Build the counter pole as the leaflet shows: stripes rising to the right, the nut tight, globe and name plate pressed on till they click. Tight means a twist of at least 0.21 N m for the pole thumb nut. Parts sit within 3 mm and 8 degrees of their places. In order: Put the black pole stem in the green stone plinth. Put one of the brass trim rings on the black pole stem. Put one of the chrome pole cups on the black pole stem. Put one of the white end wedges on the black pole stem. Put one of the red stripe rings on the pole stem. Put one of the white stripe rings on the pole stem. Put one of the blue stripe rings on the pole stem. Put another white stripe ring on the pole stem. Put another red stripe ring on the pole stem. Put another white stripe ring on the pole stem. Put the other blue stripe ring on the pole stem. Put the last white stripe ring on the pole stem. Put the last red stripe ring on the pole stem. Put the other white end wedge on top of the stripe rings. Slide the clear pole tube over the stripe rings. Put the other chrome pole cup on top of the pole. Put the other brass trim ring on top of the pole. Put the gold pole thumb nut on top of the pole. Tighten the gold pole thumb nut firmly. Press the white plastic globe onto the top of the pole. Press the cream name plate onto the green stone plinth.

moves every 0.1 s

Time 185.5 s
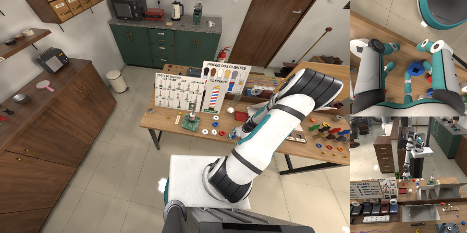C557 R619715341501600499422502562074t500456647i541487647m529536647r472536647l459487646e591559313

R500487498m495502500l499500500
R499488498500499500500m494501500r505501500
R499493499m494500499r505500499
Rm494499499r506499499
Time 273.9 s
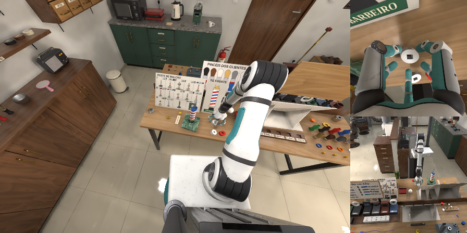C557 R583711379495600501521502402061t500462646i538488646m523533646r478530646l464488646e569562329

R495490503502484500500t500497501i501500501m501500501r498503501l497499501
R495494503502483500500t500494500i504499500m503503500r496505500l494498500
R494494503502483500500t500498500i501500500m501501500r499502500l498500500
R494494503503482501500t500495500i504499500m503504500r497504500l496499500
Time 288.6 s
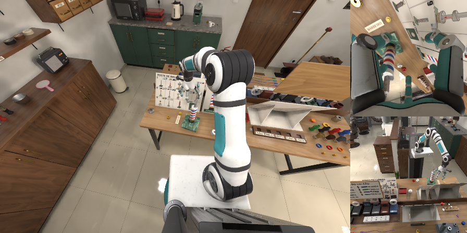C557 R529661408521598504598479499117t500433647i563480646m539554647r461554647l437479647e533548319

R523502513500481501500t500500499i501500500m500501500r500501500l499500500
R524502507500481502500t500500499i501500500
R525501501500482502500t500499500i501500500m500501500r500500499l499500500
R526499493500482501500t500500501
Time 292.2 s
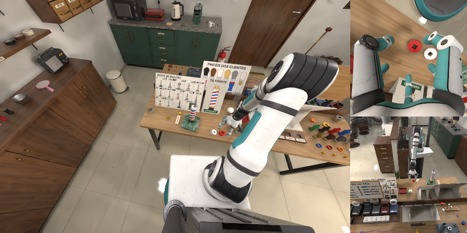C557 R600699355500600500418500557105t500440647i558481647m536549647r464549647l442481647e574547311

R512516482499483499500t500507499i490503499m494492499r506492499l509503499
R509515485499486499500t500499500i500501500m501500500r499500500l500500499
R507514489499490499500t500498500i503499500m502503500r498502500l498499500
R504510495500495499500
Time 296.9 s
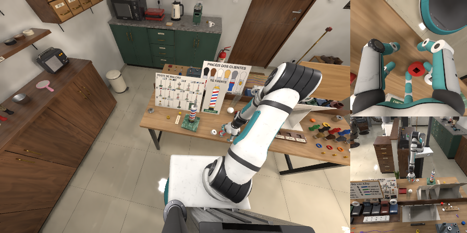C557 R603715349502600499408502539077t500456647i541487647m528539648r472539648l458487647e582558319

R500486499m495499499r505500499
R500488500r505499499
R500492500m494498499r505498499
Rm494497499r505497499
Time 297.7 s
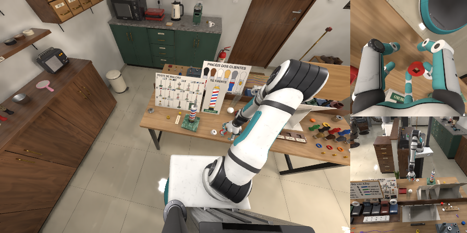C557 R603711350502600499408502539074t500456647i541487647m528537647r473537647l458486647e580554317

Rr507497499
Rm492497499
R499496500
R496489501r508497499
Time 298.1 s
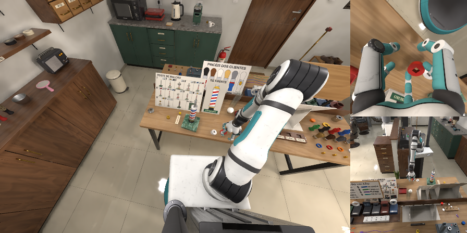C557 R603710350502600499408502539073t500456647i541487647m527535647r473536647l458486647e580554316

R490478503m491498499
R482467506
R476459509r509498499
R472455511
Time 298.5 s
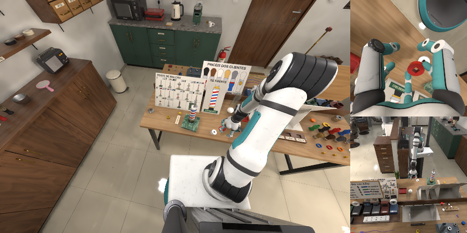C557 R596698353502600499408502539072t500456647i541487647m527535647r473535647l458486647e571546310

R470453512m490498498
R470453512500500500500r510499498
R470453512499500498500m490499498
R471453512498501496500
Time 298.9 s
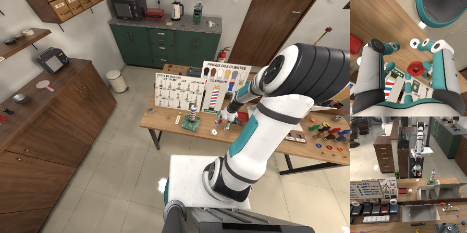C557 R583678358504600499408504539072t500456647i541487647m527535647r473535647l458486647e559536299

R471453512498503495500
R471454512498503494500m489499498r511499498
R471454512498503493500
R471453512498503493500
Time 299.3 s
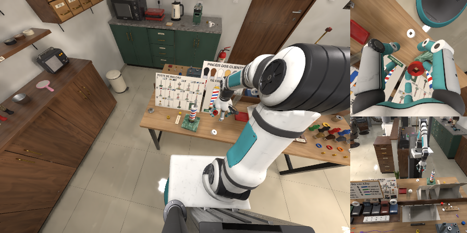C557 R571658363514599496411514543072t500456647i541487647m527535647r473535647l458486647e550531289

R470454512498503493500
R468457512497503493500m488499498r512499498
R464463514497503492500
R459471517497503493500
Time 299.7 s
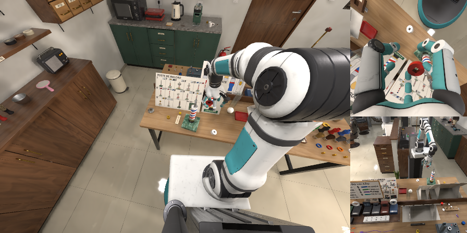C557 R557640369525596492415526546072t500456647i542487647m527535647r473535647l458486647e545530285

R459479517497503494500
R463485515498503494500m487499498r513499498
R473492511499502496500
R486499506499501498500
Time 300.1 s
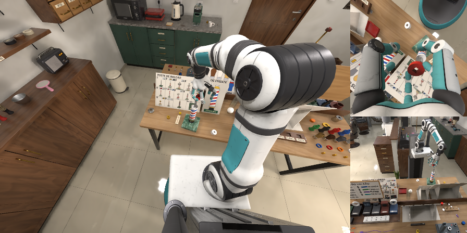C557 R542633376533594488420535549073t500456647i542487647m527536647r473536647l458486647e540532292

R496503501
R499504500m486499497
Rr514499498
hold
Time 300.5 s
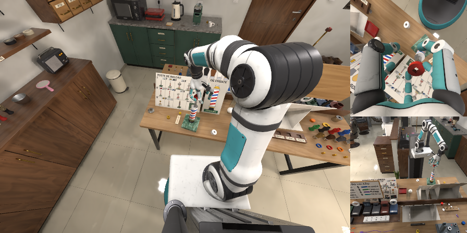C557 R540634376534593487420536549073t500456647i542487647m527536647r473536647l458486647e539533294

hold
Rm486498497r514498497
hold
Rm485498497r515497497
hold
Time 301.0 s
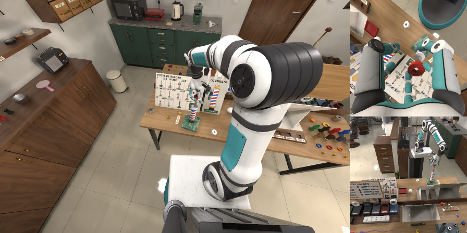C557 R540634376533593487420535549073t500456647i542487647m527536647r473536647l458486647e539533294

hold
Rm485497497r515497497
Rm484497497
R502499498
Rr516497496
R502499499
hold
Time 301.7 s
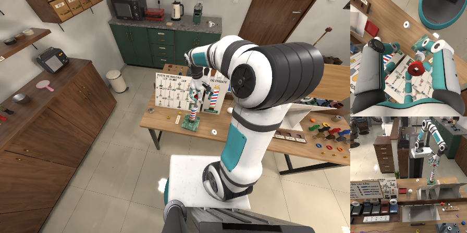C557 R540634376533593487420535549073t500456647i542487647m527536647r473536647l458486647e539533294

hold
R501503499m483497496
R500508499499500500500m483496496
R500515499498501500500r516497496
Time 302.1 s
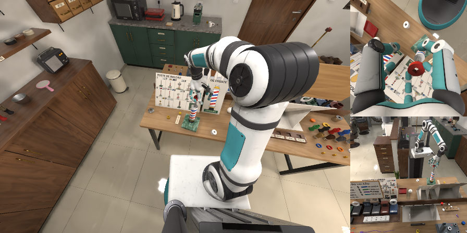C557 R540637376534593486420536548073t500456647i542487647m527536647r473536646l458486647e539533295

R501521499r517497496
R502525499m482496496
R501527499500500500500
R501526499
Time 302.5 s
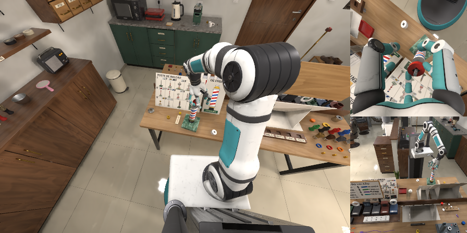C557 R540648376534593484421537549073t500456647i542487647m527536647r473536646l458486647e538536301

R501524499
R502521498
R501517498r518496497
R501512499m481496496
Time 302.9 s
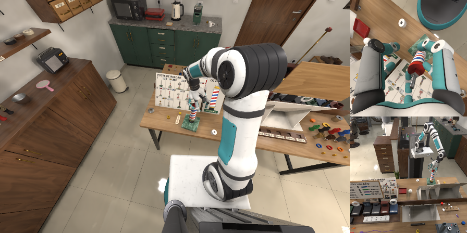C557 R540657376534593484421537549073t500456647i542487647m527536647r473536647l458486647e537538305

R502508499t500498500i502499500m482497496r517498497l498500500
R504502497t500495500i505498500m485501497r515501497l495498500
R506498495t500491500i508497500m487504497r512505497l492497500
R508496495t500490500i510497500m490508498r509508498l490497500
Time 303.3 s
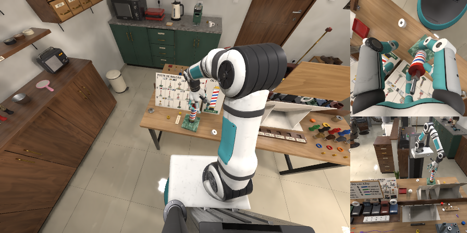C557 R541658376533593485421537549084t500450647i547485647m526541647r472542647l453484647e537538305

R508496495t500489500i511496500m494509498r507509498l489497500
R507496496m495507499r505507499
R505496496t500501500i501500500m492502498r508501498l500500499
Rt500499500i501500500m496500499r504500499l499499500
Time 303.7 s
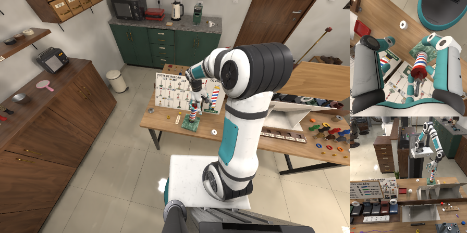C557 R543657374533593485421537549100t500443647i555482647m527551646r472551646l446483646e538537304

Rt500496500i504499500m499501500r501501500l496498500
Rt500492500i507498500m502504500r498504500l492497500
Rm504504501r497504501l494498500
Rm505503500r496503500
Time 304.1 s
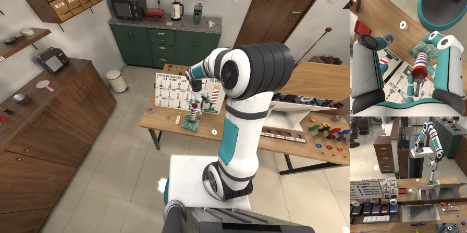C557 R543657374534593484421537549110t500436647i560481647m530555646r470555646l439480647e538537304

R501499499m507500501r494500501
Rm507498500r493498500
Rt500499500i502499500r494498500l499500500
Rt500495500i505498500m505502500r494502500l495499500
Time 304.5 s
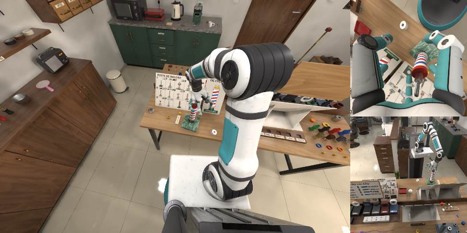C557 R543657374534593485421537549114t500435647i562480647m538553646r462553646l438480647e538537304

hold
hold
hold
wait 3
R506495496
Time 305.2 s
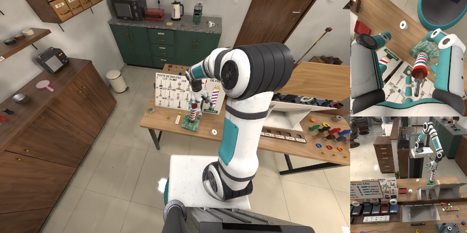C557 R543657374534593485421537549122t500431647i566479647m540556647r459556647l434479647e538537304

R511490493
R519484488
R525483485t500501500i499500500m500499500r501499500l501500500
R528492483501498502500
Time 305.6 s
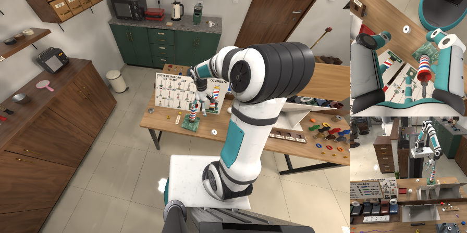C557 R550651370533593485421536549122t500431647i566479647m540556647r459556647l434479647e541534297

R529506484501496503500t500502500m499499500
R529523486502494505500t500503500i498501500m498497500r502498500l503501500
R529536487502493507500t500507500i492503500m495493500r505493500l508502500
R529542487503493508500t500502500i498501500m499498500r501498500l502501500
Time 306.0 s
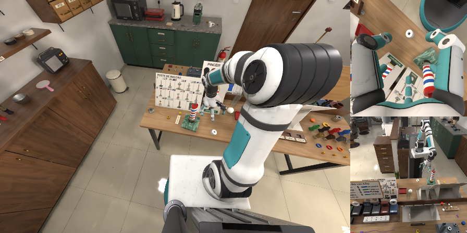C557 R562660365527596489414529543115t500435647i563479647m538553647r461553647l437480647e546533295

R529543487503493508500i498501500m498498500r501498500l502501500
R529543487503492507500t500504500i494502500m496494500r504494500l507502500
R529544487502492507500t500500499i498501500m499499500r501498500l502501500
R529544487502492508500t500499500m499499500l501500500
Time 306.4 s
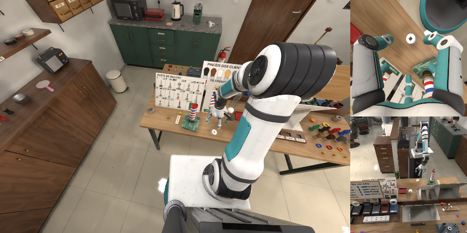C557 R574679360517598495407517533105t500438647i558481647m535548647r465548647l443481647e553536302

R529544488502492508500t500503500i495502500m497495500r503495500l505502500
R528543487502493508500t500501500i499500500m501500500r501500500l500500499
R526541488502493507500m500499500l501500500
R521534491502494505500t500501500m501502500r499502500l498499500
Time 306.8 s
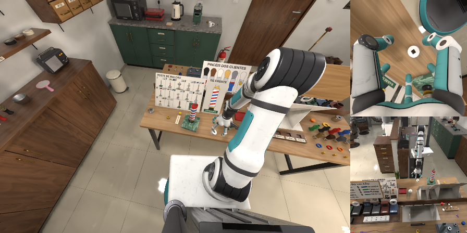C557 R585698355505600498403505523104t500438646i556482647m535547647r466548647l444482646e565545313

R514527494501496503500
R507517496
R502509498
hold
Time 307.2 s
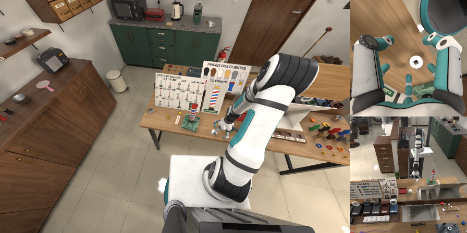C557 R589707353502600499402502520104t500439647i557481647m535548647r465548647l443481647e571551317

R499500499
hold
R500499499500500501500
hold
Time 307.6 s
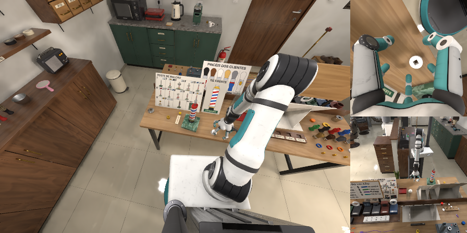C557 R589707353502600499402502520104t500440647i557481647m535548647r465548647l443481647e571551317

hold
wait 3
R499500500
hold
hold
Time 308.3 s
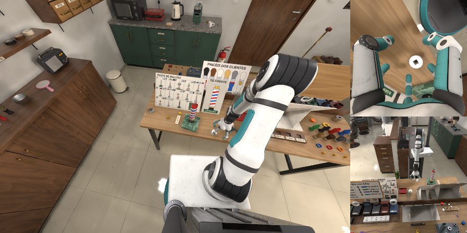C557 R588707354501600499402502520104t500440647i557481647m535548647r465548647l443481647e571551318

hold
R500504499
R500510499
R501517499501500499500
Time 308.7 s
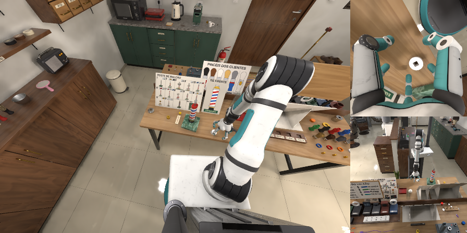C557 R589710354502600499402502520104t500440647i557481647m535548647r465548647l443481647e572552319

R501520500
R500517499
R500510499
R500504499
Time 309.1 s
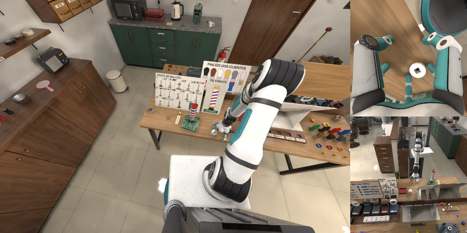C557 R589717354502600500402502520104t500440647i557481647m535548647r465548647l443481647e573557323

R500501499
hold
Rt500502500i499501500m499499500r501499500l502501500
Rt500505500i496502500m497496500r503496500l505502500
Rt500505500
Rt500502500i497501500m498498500r501498500l503501500
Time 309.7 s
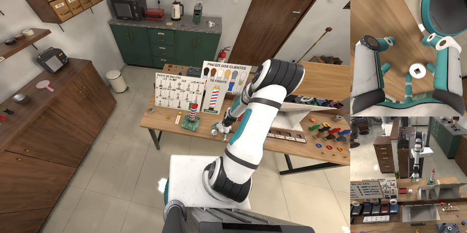C557 R589717354502600500402502520097t500443647i554483647m533546647r467546647l446483647e574558324

Rt500506499i492502499m495493499r505493499l508502499
Rt500509499i487504498m492489498r508489498l512504498
Rt500507499i490503499m494492499r506492499l509503499
R499499500t500508499i490503498m494491498r506491498l510503498
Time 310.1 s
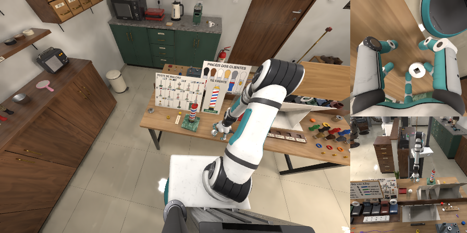C557 R589717354502600500402502520079t500451646i544486645m529537646r471537646l456486645e574558324

R498499500t500503500i497501500m496497500r503497500l503501500
R498500500t500504500i496501499m495496499r505495499l505502499
R498500499i497501500m494497499r506497499
Rt500508499i491503499m491492498r509492498l509503499
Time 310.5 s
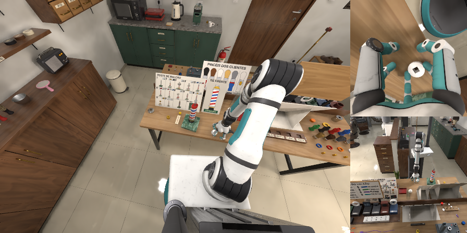C557 R588717354502600500402502520072t500456645i539487645m528534645r472534645l462488644e573558324

hold
hold
Rt500495502i508497503m499505502r501505502l492497503
Ri510497503m500507502r501507502
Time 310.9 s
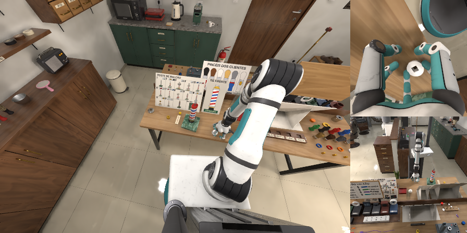C557 R588717354502600500402502520064t500461645i533489645m528530646r472530646l467489644e573558324

Rm499508502r501507502l491497502
R500498499i504499500m497506501r503506501
R500495499m496505500r504505500
R500491500m496503500r505503500
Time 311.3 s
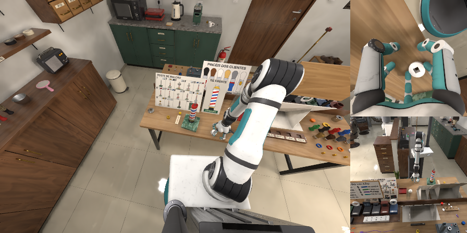C557 R588716354502600500402502520077t500456647i542487647m528538648r471538648l459487647e573557323

R500488499m495501499r505501499
R499488499m495499499r505499499
R500488499m494498499r506498499
R500492499m494497499r506497499
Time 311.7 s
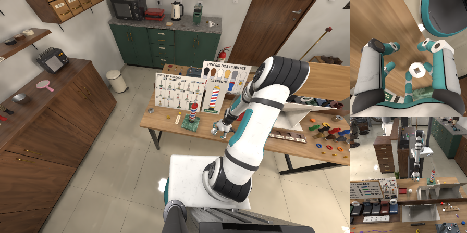C557 R588711354502600500402502520078t500456647i542487646m528539647r472539647l458486647e571554320

Rm494496499
Rm493496499r507496498
Rm493496498r507496498
Rm492496498r508496498
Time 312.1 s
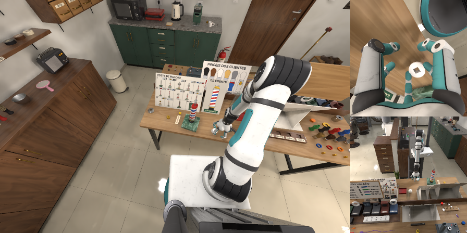C557 R588711354502600500402502520075t500456647i542487646m528537647r472537647l458486647e571553320

hold
Rr508497499
Rm491497499r509497499
R499496500
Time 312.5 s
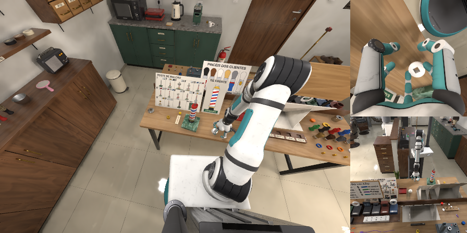C557 R588711354502600500402502520073t500456647i542487646m528536647r472536647l458486647e571553320

R497489500
R493478502499501498500m490497498r510497498
R488466505499501497500
R483458508499502496500
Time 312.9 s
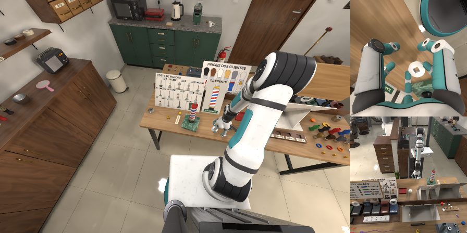C557 R585702355505600499402505521073t500456647i542487646m528535647r472535647l458486647e566547315

R480453509499502495500m489498498
R479452510499502495500r511498498
R479452510498503495500
R480452510498503495500
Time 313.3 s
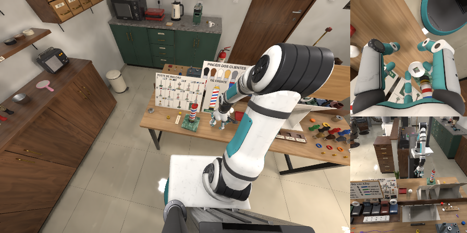C557 R576682360513599497404513524073t500456647i542487646m527535647r472535647l458486647e555537303

R480453511498502495500m488498498r512498498
R480453510499502496500
R479452510499502496500
R479451510498503495500r513498498
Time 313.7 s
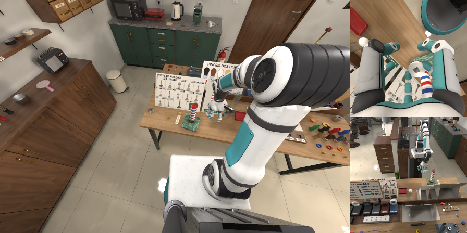C557 R567661365520598495406520527073t500456647i542487646m527535647r473535647l458486647e548532292

R479452510498503495500m487498498
R478454511498502495500
R477455512498502496500r514499498
R474460514498503496500m486498498
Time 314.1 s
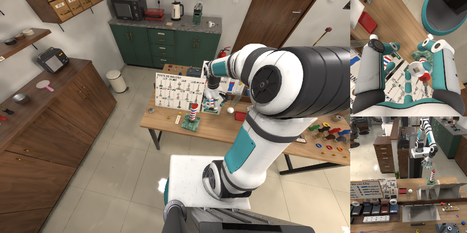C557 R558641370527596492409528530073t500456647i542487646m527536647r473535647l458486647e545530287

R469468516498503495500
R467479517498502495500
R469489516498502497500m485498497r515498497
R477496512499501498500
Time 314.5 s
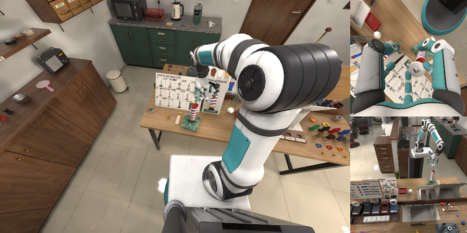C557 R544631377533594488412535532073t500456647i542487646m527536647r473536647l458486647e541532292

R488502505
R497504500500500500500
R501504499m484497496
Rr516498497
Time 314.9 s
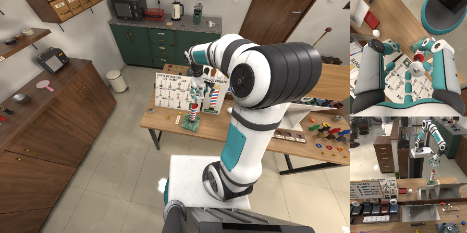C557 R541633378534593487413536532073t500456647i542487646m527536647r473536647l458486647e539533295

hold
hold
hold
Rm483498497r517497496
hold
